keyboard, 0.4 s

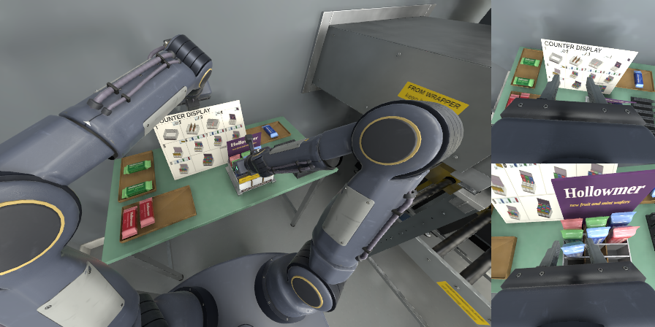R -17 526 464, -34 71 62, 89 2 46, 52. L -184 266 485, -34 71 62, 88 2 47, 52. Base. Camera 1534, 0 75 66, 100 0 0

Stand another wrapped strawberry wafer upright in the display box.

R> d1 r46 w1 i1 e2 l1
